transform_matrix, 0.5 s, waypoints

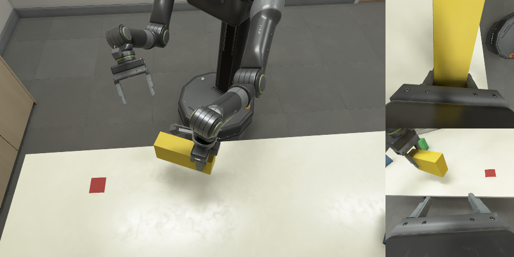R 647 95 944, 35 69 -64, 81 -57 -17, 92. L 666 402 892, 0 0 -100, -93 -36 0, 54. Camera 978 628 1666, -41 -35 -84, -65 76 0
right matrix: 0.478 0.805 0.350 0.647 0.453 -0.568 0.687 0.095 0.752 -0.170 -0.637 0.944; gripper: 0.092
left matrix: 0.362 -0.932 0.001 0.666 -0.932 -0.362 -0.001 0.402 0.001 -0.001 -1.000 0.892; gripper: 0.054

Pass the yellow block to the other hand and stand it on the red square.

right matrix: 0.267 0.912 0.312 0.656 0.417 -0.402 0.816 0.114 0.869 -0.088 -0.487 0.952
left matrix: 0.016 -1.000 0.000 0.691 -1.000 -0.016 -0.006 0.358 0.006 0.000 -1.000 0.896; gripper: 0.044
